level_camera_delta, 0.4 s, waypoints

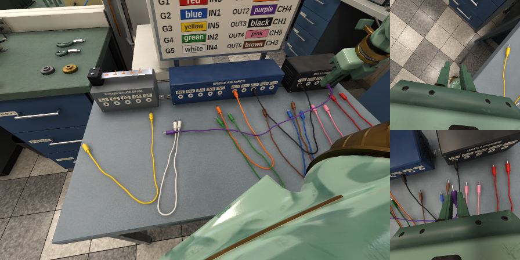R 421 334 440, -6 94 33, 99 1 15, 12. L -480 320 65, -19 94 27, 82 0 57, 23. Base. Head -35 53. Camera 472, 0 80 60, 100 0 0

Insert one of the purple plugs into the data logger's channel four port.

R607534549501500499488 L500500500 B500500500
